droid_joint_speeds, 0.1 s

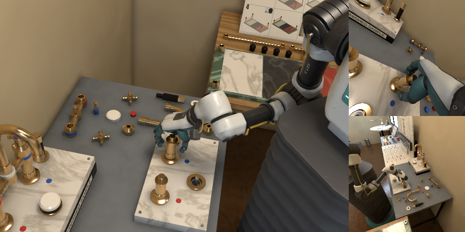R joints -24 13 123 -19 -78 57, 288 -348 87, -1 0 -100, 65 -76 0, 54, tips 15 12 124, 24 81 125, 6 81 125, -10 40 66, -21 39 59. Torso joints 453. Base. Camera 701 304 938, -39 -62 -69, -88 46 8

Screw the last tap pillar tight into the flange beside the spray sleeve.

[-0.53, 1.12, 0.13, 1.16, 1.03, -0.81, 0.44, 0.000, 0.000, 0.000, 0.000, 0.000, 0.000, 0.000, 0.000, 0.000, 0.000, 0.000, 0.000, 0.000, 0.000, 0.000, 0.000, 0.000, 0.000, 0.00]
